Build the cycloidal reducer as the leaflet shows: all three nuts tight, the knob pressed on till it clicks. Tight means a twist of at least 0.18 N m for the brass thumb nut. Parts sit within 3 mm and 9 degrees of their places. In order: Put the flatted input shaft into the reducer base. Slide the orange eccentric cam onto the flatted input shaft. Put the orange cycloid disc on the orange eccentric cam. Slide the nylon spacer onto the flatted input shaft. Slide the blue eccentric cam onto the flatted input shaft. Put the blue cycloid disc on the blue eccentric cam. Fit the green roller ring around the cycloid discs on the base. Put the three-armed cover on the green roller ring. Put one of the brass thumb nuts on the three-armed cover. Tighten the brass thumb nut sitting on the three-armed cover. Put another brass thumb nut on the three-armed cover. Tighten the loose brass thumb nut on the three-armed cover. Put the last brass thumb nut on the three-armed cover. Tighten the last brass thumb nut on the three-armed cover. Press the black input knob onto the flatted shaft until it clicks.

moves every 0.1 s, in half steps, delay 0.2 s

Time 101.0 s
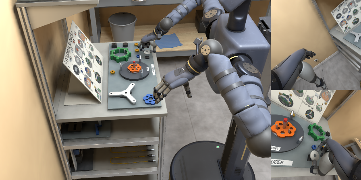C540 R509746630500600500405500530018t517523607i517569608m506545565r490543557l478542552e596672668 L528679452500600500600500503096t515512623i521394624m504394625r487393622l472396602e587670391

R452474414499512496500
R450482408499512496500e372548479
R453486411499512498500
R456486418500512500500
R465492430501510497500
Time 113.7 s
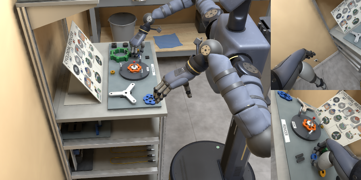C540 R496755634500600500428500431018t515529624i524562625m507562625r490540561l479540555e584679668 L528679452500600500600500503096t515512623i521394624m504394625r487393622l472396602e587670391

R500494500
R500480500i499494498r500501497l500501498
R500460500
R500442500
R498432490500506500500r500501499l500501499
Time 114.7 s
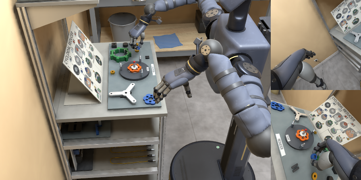C540 R495736626500600500418500443018t515529624i524562625m506562625r490542556l478542551e587676668 L528679452500600500600500503096t515512623i521394624m504394625r487393622l472396602e587670391

R492492441498536501500
R492490439498536501500
R492490439500536500500
R492490439500536500500e443514492
R490490442498536501500
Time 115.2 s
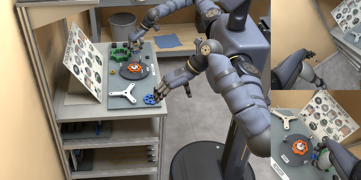C540 R493734609500600500403500475018t515529624i524561625m506562625r490542556l478542551e579679667 L528679452500600500600500503096t515512623i521394624m504394625r487393622l472396602e587670391

R492490445498534501500
R494496451500530500500
R494500462500524500500
R496506474500516500500
R499514485500508500500
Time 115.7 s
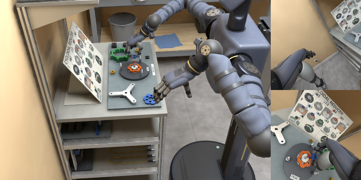C540 R491732597499600499400499500018t515529624i524561625m506562625r490542556l478542551e564684663 L528679452500600500600500503096t515512623i521394624m504394625r487393622l472396602e587670391

R500514496
R501508502
hold
hold
hold
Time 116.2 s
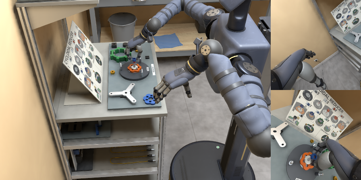C540 R490735595499600499400499504018t515529624i524561625m506562625r490542556l478542551e561685662 L528679452500600500600500503096t515512623i521394624m504394625r487393622l472396602e587670391

hold
R502504499502500499500
R501508497
R501508497503498501500
R500506500
R500504500
R500506500
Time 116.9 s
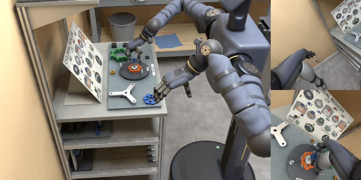C540 R491736595499600501400499503018t515529624i524561625m506562625r490542556l478542551e561686662 L528679452500600500600500503096t515512623i521394624m504394625r487393622l472396602e587670391

R500508500
R500508500
hold
hold
hold
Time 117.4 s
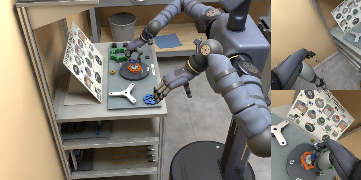C540 R491738595499600501400499503018t515529624i524561625m506562625r490542556l478542551e561686662 L528679452500600500600500503096t515512623i521394624m504394625r487393622l472396602e587670391

R500512500
R500526500
R500534500
R500534500e497504499
R500528500
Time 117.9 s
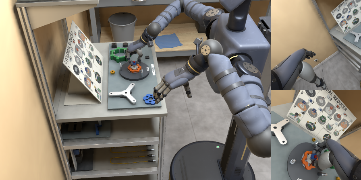C540 R490742595499600501400499503018t515529624i524561625m506562625r490542556l478542551e561688662 L528679452500600500600500503096t515512623i521394624m504394625r487393622l472396602e587670391

R500518500
hold
hold
hold
Rt500505499i499497499m500498499
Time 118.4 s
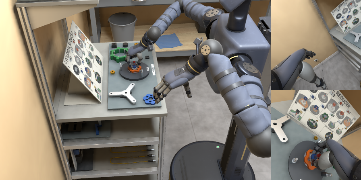C540 R491747595499600501400499503016t515530624i524561625m506561625r489542556l478542551e560688661 L528679452500600500600500503096t515512623i521394624m504394625r487393622l472396602e587670391

Rt500501500i500499500m500499500
Rt500499500i500502500m500502500
Rt500497500i500504500m500503500
Rt500497500m500504500
Rt500499500
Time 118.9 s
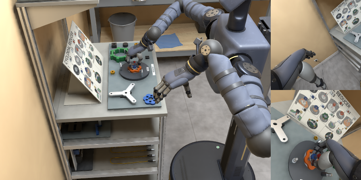C540 R491747595499600501400499503020t515528624i524563625m505562624r489543556l478542551e560688661 L528679452500600500600500503096t515512623i521394624m504394625r487393622l472396602e587670391

hold
hold
Rm500502501
hold
Rm500503501
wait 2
R500484500t500493500i500509501m500512501r500499502l500499502
R500464500t500484500i500518501m501522500r500498506l500499503
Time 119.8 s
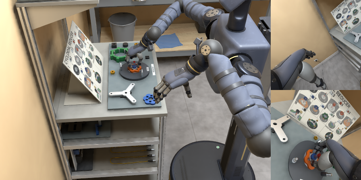C540 R491747595499600501400499503023t515527624i524565625m505565625r489543556l478542551e560688661 L528679452500600500600500503096t515512623i521394624m504394625r487393622l472396602e587670391

R501440497t500477500i500524500m501529499r500499505
R505428490500498500500t500479500i500521500m501520499l501498503
R512434465500494500500m500509500r500500502l501498503
R521454438499488498500l501499503
R529484418501484497500m500499500r500500502
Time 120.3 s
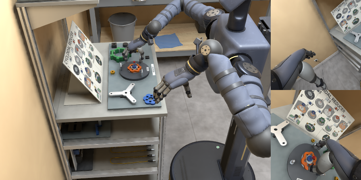C540 R492732592498600501400498501079t515501625i524593626m506596625r490541562l479539556e559685661 L528679452500600500600500503096t515512623i521394624m504394625r487393622l472396602e587670391

R532506411501484497500r500500502l500500502e437514464
R535518407499482498500r500500502e433514453
R534518405498482501500r500500502l500500502
R536518405500482500500
R534518405500482500500
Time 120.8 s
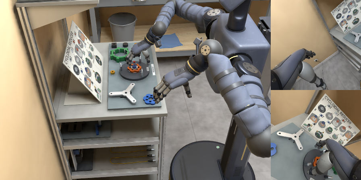C540 R500733568499600501401499486081t515499624i524594626m506595625r490541565l478539559e542689651 L528679452500600500600500503096t515512623i521394624m504394625r487393622l472396602e587670391

R534518405499482498500
R535520407499484498500
R534524410498484501500e448526419
R532532415498484501500e458526424
R523548442500488500500
